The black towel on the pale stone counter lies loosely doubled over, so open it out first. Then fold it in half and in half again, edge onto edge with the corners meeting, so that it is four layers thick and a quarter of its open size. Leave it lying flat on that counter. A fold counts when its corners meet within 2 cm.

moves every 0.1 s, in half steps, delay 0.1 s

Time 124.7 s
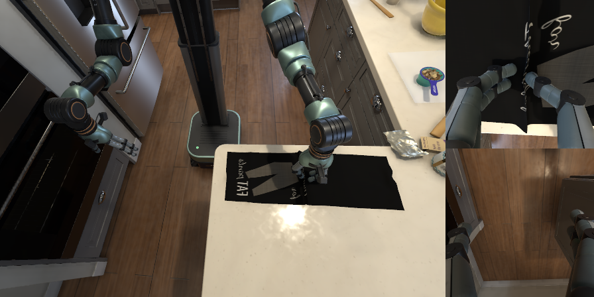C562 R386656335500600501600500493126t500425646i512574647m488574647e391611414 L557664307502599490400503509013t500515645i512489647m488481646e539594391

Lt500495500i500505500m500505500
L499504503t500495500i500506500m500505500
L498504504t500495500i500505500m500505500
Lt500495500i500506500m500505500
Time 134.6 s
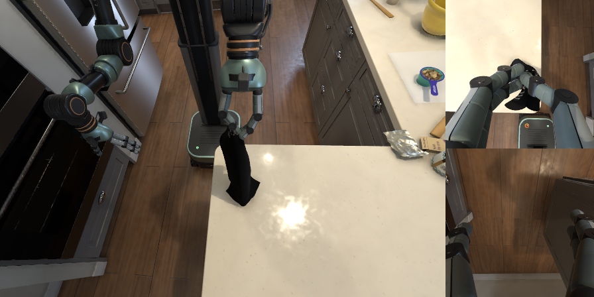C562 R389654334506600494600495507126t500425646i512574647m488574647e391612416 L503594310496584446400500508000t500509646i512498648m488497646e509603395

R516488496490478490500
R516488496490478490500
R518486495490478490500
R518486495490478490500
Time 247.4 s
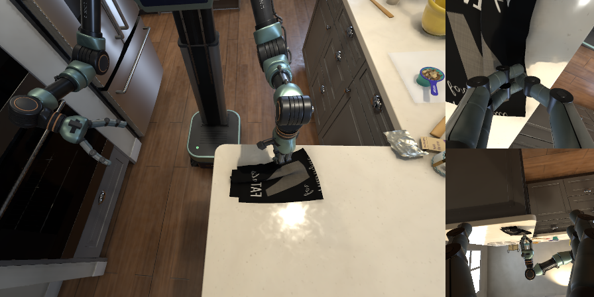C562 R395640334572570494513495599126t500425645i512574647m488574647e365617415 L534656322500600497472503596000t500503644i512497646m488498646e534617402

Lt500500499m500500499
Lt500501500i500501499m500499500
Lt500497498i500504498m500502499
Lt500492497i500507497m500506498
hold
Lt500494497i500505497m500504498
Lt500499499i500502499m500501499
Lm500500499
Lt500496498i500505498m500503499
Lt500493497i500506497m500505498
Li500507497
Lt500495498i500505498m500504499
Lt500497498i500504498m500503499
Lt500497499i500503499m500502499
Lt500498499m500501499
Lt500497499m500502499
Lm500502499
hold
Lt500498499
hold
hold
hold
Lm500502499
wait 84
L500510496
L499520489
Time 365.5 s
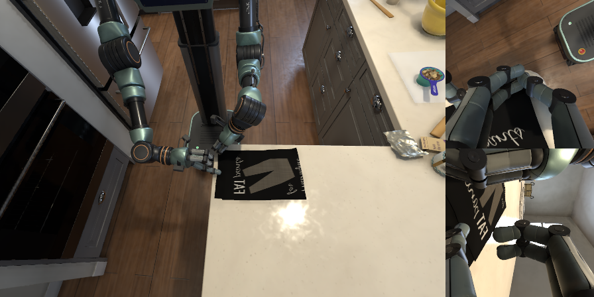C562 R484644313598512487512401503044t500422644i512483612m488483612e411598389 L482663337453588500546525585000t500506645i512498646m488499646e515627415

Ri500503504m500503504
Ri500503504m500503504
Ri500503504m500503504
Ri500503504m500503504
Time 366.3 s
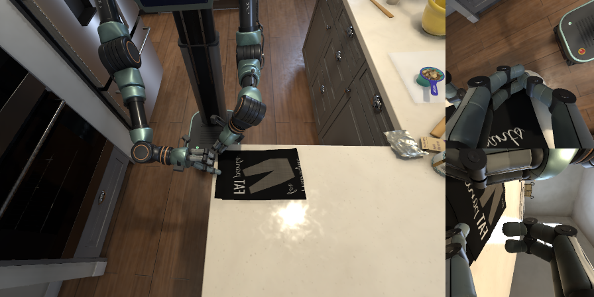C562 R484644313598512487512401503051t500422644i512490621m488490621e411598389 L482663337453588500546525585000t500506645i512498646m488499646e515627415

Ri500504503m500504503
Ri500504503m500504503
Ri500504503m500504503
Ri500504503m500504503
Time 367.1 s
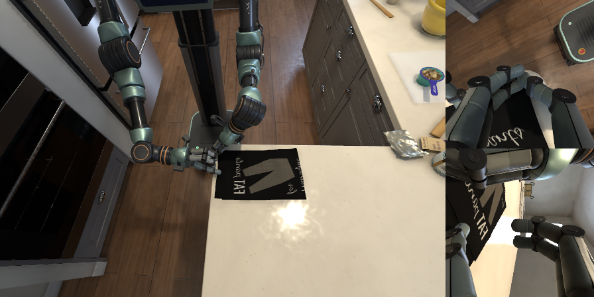C562 R484644313598512487512401503060t500422644i512499628m488499628e411598389 L482663337453588500546525585000t500506645i512498646m488499646e515627415

Ri500505503m500505503
Ri500505503m500505503
Ri500505503m500505503
Ri500505503m500505503
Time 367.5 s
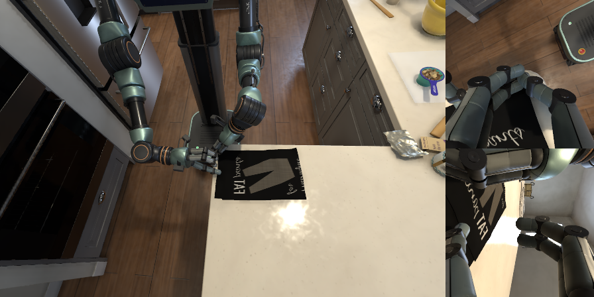C562 R484644313598512487512401503065t500422644i512504631m488504631e411598389 L482663337453588500546525585000t500506645i512498646m488499646e515627415

Ri500505503m500505503
Ri500505502m500505502
Ri500505502m500505502
Ri500505502m500505502
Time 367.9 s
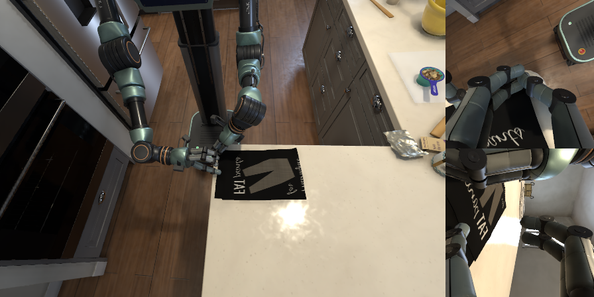C562 R484644313598512487512401503070t500422644i512509634m488509634e411598389 L482663337453588500546525585000t500506645i512498646m488499646e515627415

Ri500505502m500505502
Ri500505502m500505502
Ri500505502m500505502
Ri500505502m500505502
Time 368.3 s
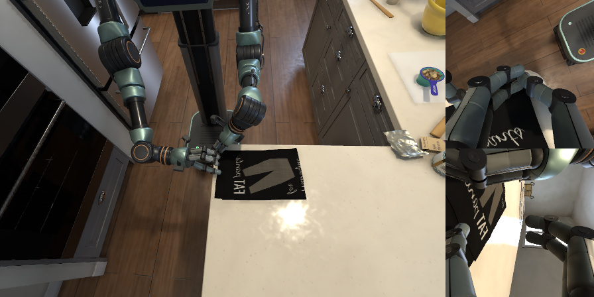C562 R484644313598512487512401503076t500422644i512515637m488515637e411598389 L482663337453588500546525585000t500506645i512498646m488499646e515627415

Ri500505502m500505502
Ri500505502m500505502
Ri500506502m500506502
Ri500506502m500506502
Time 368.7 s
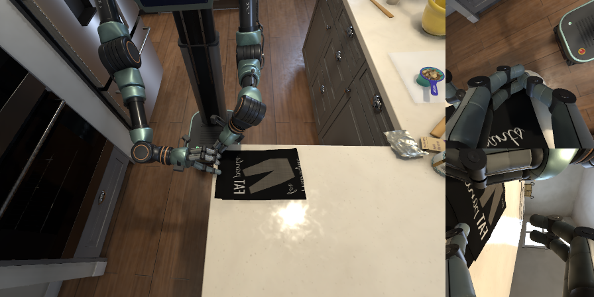C562 R484644313598512487512401503082t500422644i512521639m488521639e411598389 L482663337453588500546525585000t500506645i512498646m488499646e515627415

Ri500506501m500506501
Ri500506501m500506501
Ri500506501m500506501
Ri500506501m500506501
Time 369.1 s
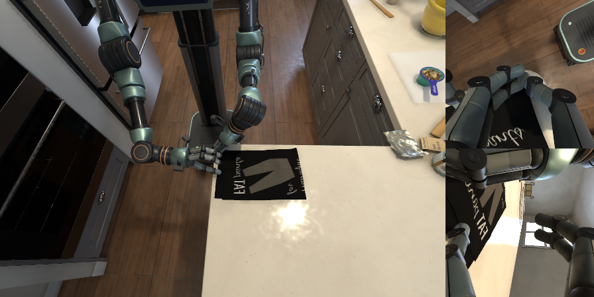C562 R484644313598512487512401503089t500422644i512528641m488528641e411598389 L482663337453588500546525585000t500506645i512498646m488499646e515627415

Ri500506501m500506501
Ri500506501m500506501
Ri500506501m500506501
Ri500506501m500506501
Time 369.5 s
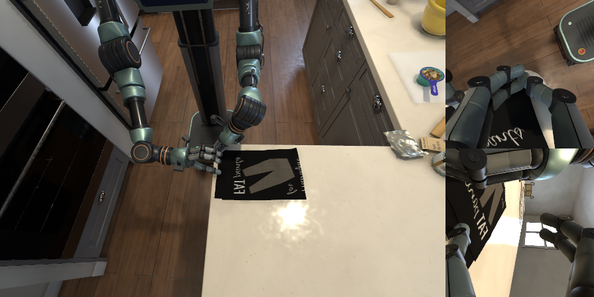C562 R484644313598512487512401503096t500422644i512535642m488535642e411598389 L482663337453588500546525585000t500506645i512498646m488499646e515627415

Ri500506500m500506500
Ri500506500m500506500
Ri500506500m500506500
Ri500506500m500506500
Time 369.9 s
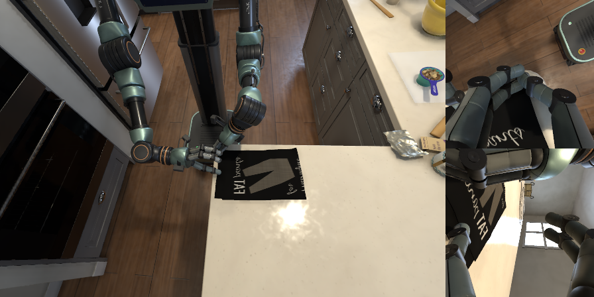C562 R484644313598512487512401503102t500422644i512541642m488541642e411598389 L482663337453588500546525585000t500506645i512498646m488499646e515627415

Ri500506500m500506500
Ri500506500m500506500
Ri500506500m500506500
Ri500506500m500506500
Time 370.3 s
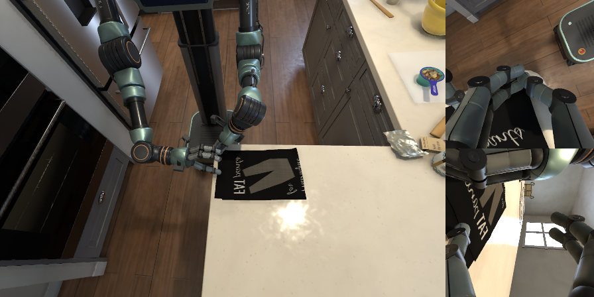C562 R484644313598512487512401503109t500422644i512548643m488548643e411598389 L482663337453588500546525585000t500506645i512498646m488499646e515627415

Ri500506499m500506499
Ri500506499m500506499
Ri500506499m500506499
Ri500506499m500506499
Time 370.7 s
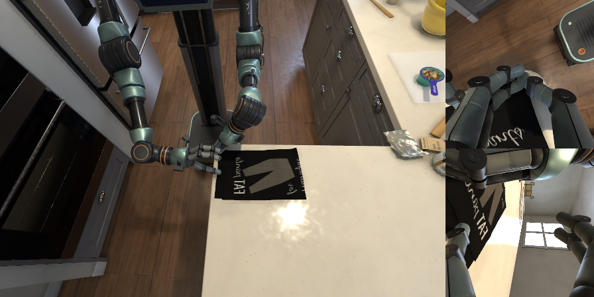C562 R484644313598512487512401503115t500422644i512555642m488555642e411598389 L482663337453588500546525585000t500506645i512498646m488499646e515627415

Ri500506499m500506499
Ri500506499m500506499
Ri500506499m500506499
Ri500505499m500505499
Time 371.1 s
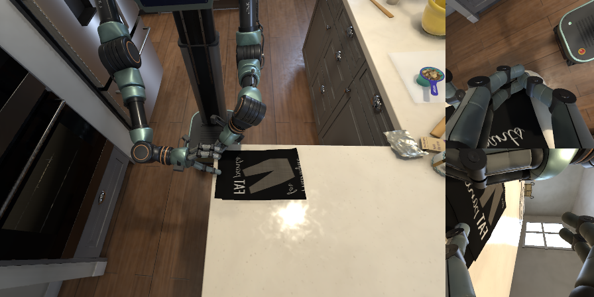C562 R484644313598512487512401503122t500422644i512562641m488562641e411598389 L482663337453588500546525585000t500506645i512498646m488499646e515627415

hold
Ri500503500m500503500
hold
Ri500502500m500502500
Ri500502500m500502500
Ri500502500m500502500
Ri500502500m500502500
Ri500502500m500502500
Ri500502500m500502500
Ri500502500m500502500
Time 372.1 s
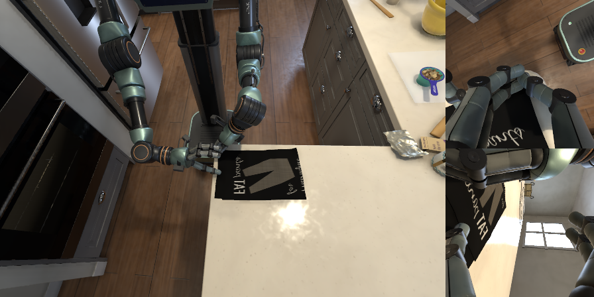C562 R484644313598512487512401503126t500422644i512570641m488570641e411598389 L482663337453588500546525585000t500506645i512498646m488499646e515627415

Ri500502500m500502500 L499498503
Ri500502500m500502500 L499490503t500498498i500501499m500502499
Ri500502500m500502500 L501476502t500508500i500490501m500490501
Ri500502500m500502500 L504468502497504499500t500518501i500482501m500479501
Ri500502500m500502500 L507470500495510496500t500520501i500481500m500478500
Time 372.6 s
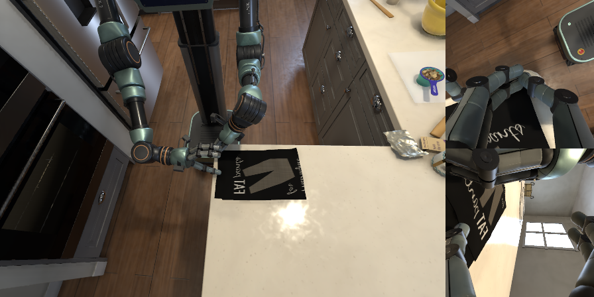C562 R484644313598512487512401503126t500422644i512572640m488572640e411598389 L482661337453588500546524585000t500507644i512497646m488498646e515627415

Ri500502500m500502500 L512476498492516491500i500483500m500482500
Ri500502500m500502500 L517480493490520490500
Ri500502500m500502500 L520482491489524488500
Ri500502500m500502500 L528486489489524488500
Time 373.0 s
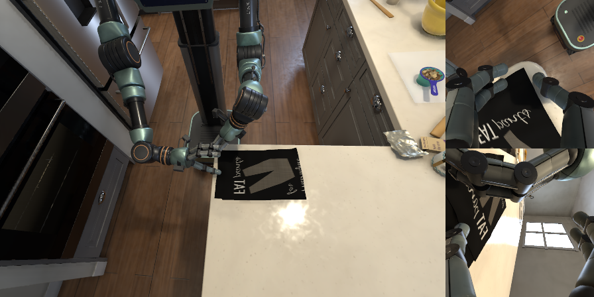C562 R484644313598511487512401503126t500422644i512575640m488575640e411598389 L486656336459591500558527577034t500526645i512476646m488475646e515626413

Ri500502500m500502500 L529488486489524488500
Ri500502499m500502499 L531488485489524488500
Ri500503499m500503499 L528490484489524488500
L528494484489524488500
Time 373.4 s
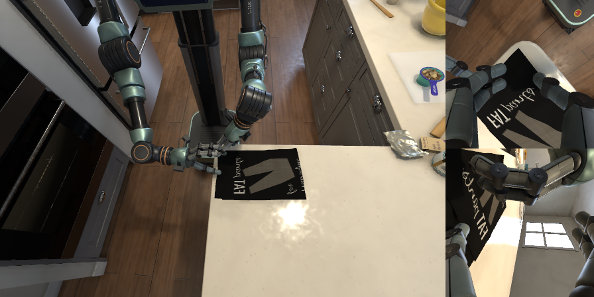C562 R484644313598512487512401503126t500422644i512578640m488578640e411598389 L493653332467594498574527562036t500527645i512474647m488474646e517624409

L527496482489524488500
L522496483489524488500
Ri500501500m500501500 L516496484490524487500
L514496485493524488500
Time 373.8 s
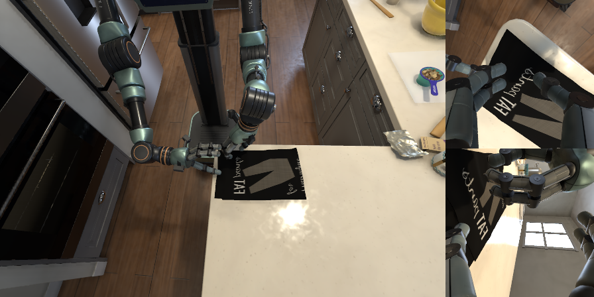C562 R484644313598512487512401503126t500422644i512580639m488580639e411598389 L499653328475597496586524545036t500527645i512474647m488474646e518622406

Ri500501500m500501500 L512496484495524487500
Ri500502500m500502500 L511496482498524488500
L511498482499526487500
Ri500502500m500502500 L511498480498526485500
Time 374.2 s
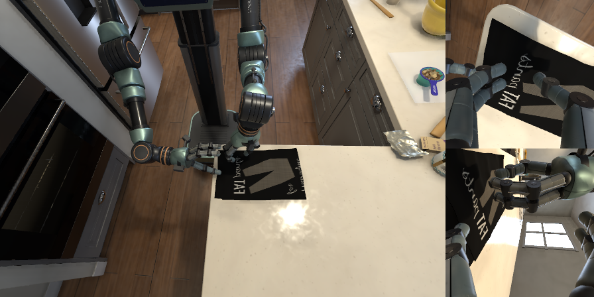C562 R484644313598512487512401503126t500422644i512582639m488582639e411598389 L502653324483599497595517526036t500527645i512474647m488474646e516620402

Ri500502499m500502499 L511500480497524486500
Ri500503499m500503499 L509500479498524488500
L507500480498524488500
L505500481496524489500
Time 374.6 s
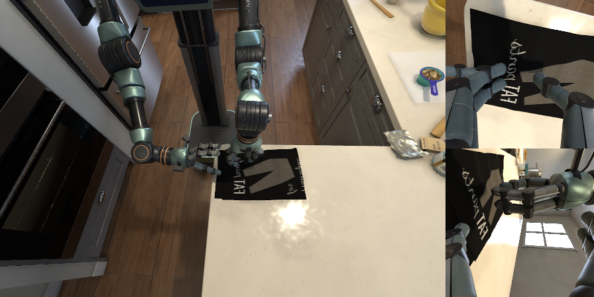C562 R484644313598512487512401503126t500422644i512584638m488584638e411598389 L504653318493600498599507507036t500527645i512474647m488474646e513617397

Ri500502499m500502499 L503500485497520490500
L501500490498514492500
Ri500502499m500502499 L500500493499508494500
hold
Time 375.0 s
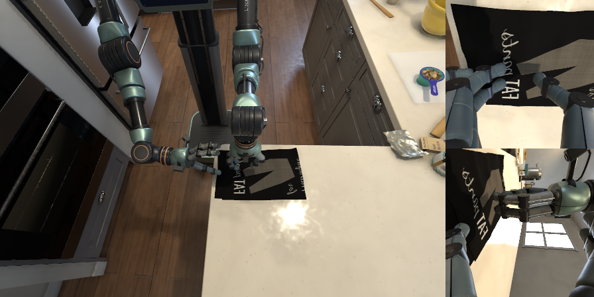C562 R484644313598512487512401503126t500422644i512586638m488586638e411598389 L505654315499600497600501494036t500527645i512474647m488474646e511615395

hold
Ri500501500m500501500
Ri500501500m500501500
Ri500501500m500501500
Ri500502499m500502499 L498498504
hold
Ri500502499m500502499
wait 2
R499496510496498500500i500501499m500501499
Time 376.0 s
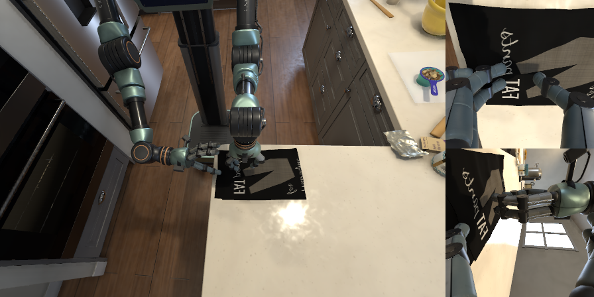C562 R484644313598511487512401503126t500422644i512590636m488590636e411598389 L505654315500600497600500493036t500527645i512474647m488474646e510615394

R500496516488494500500
R500496521482492501500i500501500m500501500
R499496523478490501500
R499496526475488500500
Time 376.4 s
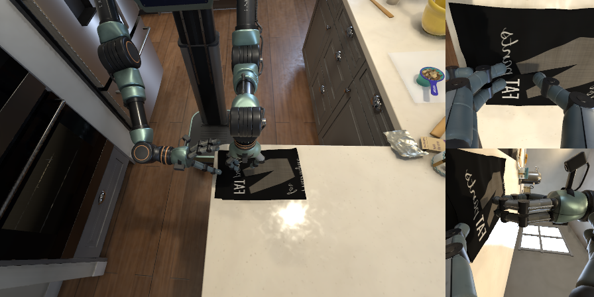C562 R484644315599511490512401511126t500422644i512591635m488591635e411598389 L505654315500600497600500493036t500527645i512474647m488474646e510615394

R498494524475488500500i500501499m500501499
R498496520480492502500i500502499m500502499
R500498516487494501500
R500496512493496500500
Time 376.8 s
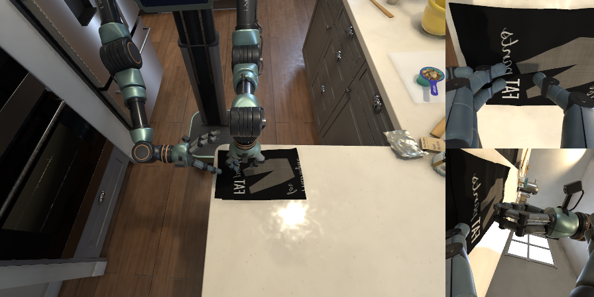C562 R485644319599511495512405527126t500422644i512592635m488592635e411600391 L505654315500600497600500493036t500527645i512474647m488474646e510614394

Ri500501499m500501499
Ri500502499m500502499 L499498503
hold
hold
Ri500501499m500501499
